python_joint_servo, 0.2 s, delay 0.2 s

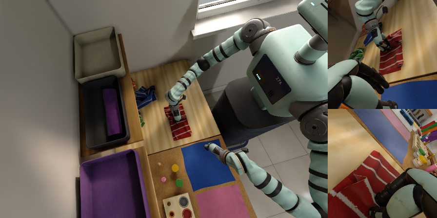R joints 38 20 -35 73 89 -81 -35, 468 -54 13, 0 0 -100, 4 100 0, 1, tips 13 26 104, 18 39 105, 4 40 105. L joints 23 70 -36 130 80 -61 18, 357 199 142, 0 0 -100, -58 82 0, 24, tips 12 -21 105, 18 -58 106, 3 -58 106. Torso joints 299. Base. Camera 575 254 955, -4 -40 -92, -97 24 -7
right.servo_j([0.663, 0.350, -0.615, 1.274, 1.554, -1.411, -0.611])
right.gripper.move(0.001)
right.move_thumb(0.013, 0.026, 0.104)
right.move_index(0.018, 0.039, 0.105)
right.move_middle(0.004, 0.040, 0.105)
left.servo_j([0.398, 1.213, -0.630, 2.272, 1.399, -1.069, 0.321])
left.gripper.move(0.024)
left.move_thumb(0.012, -0.021, 0.105)
left.move_index(0.018, -0.058, 0.106)
left.move_middle(0.003, -0.058, 0.106)
torso.move(0.299)
base.move(0.000, 0.000, 0.000)

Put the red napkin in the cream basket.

right.servo_j([0.665, 0.360, -0.616, 1.298, 1.562, -1.424, -0.587])
right.gripper.move(0.000)
right.move_thumb(0.013, 0.038, 0.101)
right.move_index(0.017, 0.034, 0.102)
right.move_middle(0.004, 0.036, 0.104)
left.servo_j([0.397, 1.215, -0.630, 2.275, 1.398, -1.069, 0.323])
left.move_index(0.017, -0.057, 0.106)
left.move_middle(0.003, -0.057, 0.106)
